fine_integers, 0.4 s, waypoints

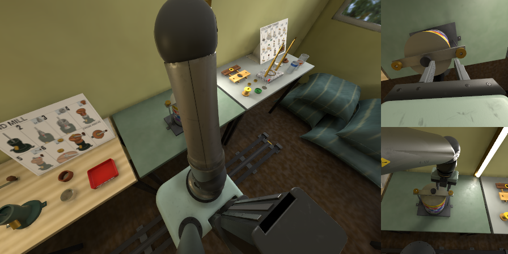R 454 -215 280, 0 0 -100, -12 -99 0, 44. Camera -10 110 731, 45 -31 -84, -57 -82 0
45428,-21536,27967,-31321,1924,-47,4409

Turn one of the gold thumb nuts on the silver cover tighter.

45381,-25451,26597,-30034,-9177,-84,4409
